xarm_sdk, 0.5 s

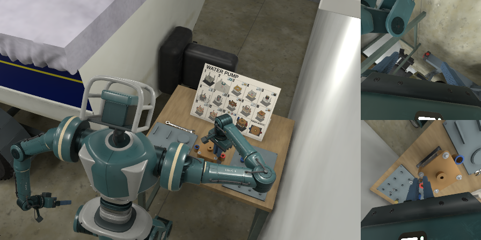R 332 -340 953, 0 0 -100, 55 84 0, 12. L 83 390 557, 61 -46 -64, 18 87 -46, 110. Base. Camera -761 -391 2283, 67 15 -72, 27 -96 6
right.set_servo_cartesian([332.0, -339.7, 953.0, -179.9, 0.1, 146.7])
right.set_gripper_position(93)
left.set_servo_cartesian([82.5, 390.4, 556.7, -144.7, 37.8, -167.9])
left.set_gripper_position(850)
base.move(0.0, 0.0, 0.0)

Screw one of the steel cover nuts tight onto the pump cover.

right.set_servo_cartesian([339.9, -278.1, 953.7, -180.2, -0.2, 205.4])
right.set_gripper_position(56)
left.set_servo_cartesian([82.5, 390.4, 556.8, -144.7, 37.8, -167.9])
